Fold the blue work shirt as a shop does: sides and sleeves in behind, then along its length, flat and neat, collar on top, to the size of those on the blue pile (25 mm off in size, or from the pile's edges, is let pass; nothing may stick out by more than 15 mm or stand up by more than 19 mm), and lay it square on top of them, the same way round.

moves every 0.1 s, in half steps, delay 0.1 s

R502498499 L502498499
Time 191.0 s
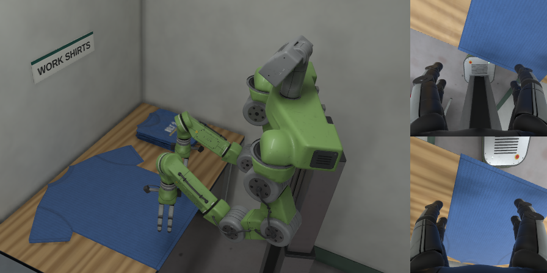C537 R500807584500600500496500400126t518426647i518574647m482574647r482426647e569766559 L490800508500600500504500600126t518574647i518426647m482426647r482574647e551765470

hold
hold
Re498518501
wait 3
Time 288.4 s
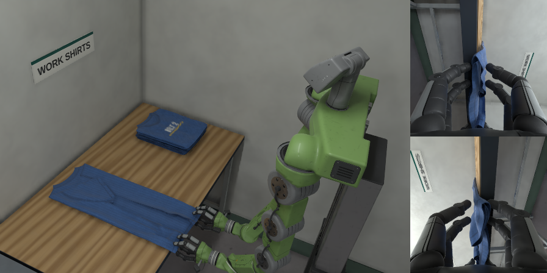C537 R521856561408505539504600499025t518481647i518522647m482520647r482478646e618788549 L503856517408505539495400502022t519518647i518480647m482478647r482520647e584788458

Rt500505500i500495500m500494500r500505500 Lt500494500i500506500m500505500r500494500
Rt500505500i500495500m500494500r500505500 Lt500494500i500506500m500505500r500494500
Rt500505500i500495500m500494500r500505500 Lt500494500i500506500m500505500r500494500
Rt500505500i500495500m500494500r500505500 Lt500494500i500506500m500505500r500493500
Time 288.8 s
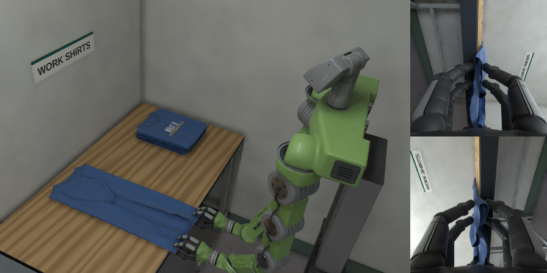C537 R521856561408505539505600499013t518488647i518516647m482514647r482484647e618788549 L503856517408505539495400502008t519511647i518487647m482483647r482513647e584788458

Rt500505500i500495500m500494500r500505500 Lt500494500i500506500m500505500r500493500
Rt500506500i500495500m500494500r500505500 Lt500494499i500507499m500505500r500493499
Rt500506500i500495500m500494500r500505500 Lt500493499i500508499m500506500r500493499
Rt500506499i500494500m500493499r500505500 Lt500492499i500508499m500506500r500493499
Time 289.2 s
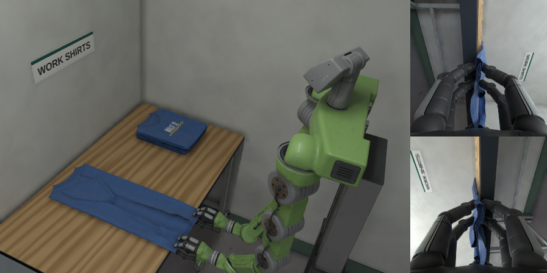C537 R521856561408505539505600499003t518493648i518512647m482509648r482488647e618788549 L503856517408505539495400502002t519508648i518489648m482488647r482507648e584788458

Rt500507499i500493499m500493499r500506500 Lt500497498i500504498m500507499r500493499
Rt500503499i500492499m500492499r500506500 Lt500497498m500508499
Ri500496499r500507499 Lt500493497i500508497m500505498r500494497
Rt500509496i500488495m500488495r500511495 Lt500481492i500524489m500521489r500477488
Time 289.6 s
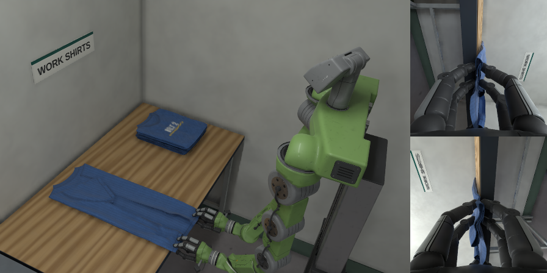C537 R522856560408505539505600499002t518493648i518511648m482507649r482489649e618788549 L503856517408505539495400502002t519507648i518489648m482489648r482508649e584788458

R498498501t500522489i500472485m500472483r500528485 Lt500471484i500538477m500536477r500463475
Rt500532480i500459472m500459469r500541471 Lt500465476i500547465m500544467r500454463
Rt500535476i500455466m500455463r500545466 Lr500455464
Rr500544467
Rm500456464
Ri500456467
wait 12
R504496499499500498500 L504496499499500498500
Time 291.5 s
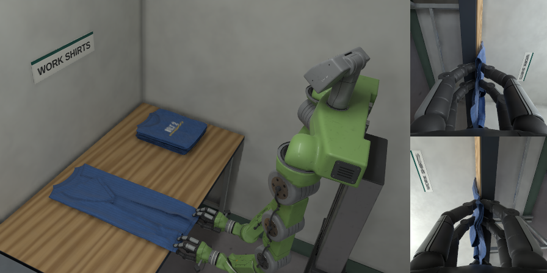C537 R521856560408505539504600499000t518495648i518510648m482506648r482490648e618788549 L503855517408505539495400502000t519506648i518490648m482490647r482506648e584788458

R506490498498500494500 L508490498498500494500
R510486499496500493500 L509488495498500492500
R514484498496500493500 L511484495496500493500
R514482498496500493500 L513480496496500493500
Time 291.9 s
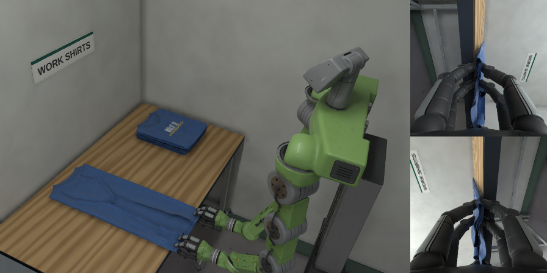C537 R523853560409510539509599496000t518495648i518510648m482506648r482490647e627788552 L504853516408510538491401504000t519506648i518490648m482490647r482506648e589787451

R514478498495500491500 L515478495497500490500
R513476496495500489500 L515476495497500489500
R515474493495498489500 L515474493495502489500
R515472493495498489500 L513470494495502489500
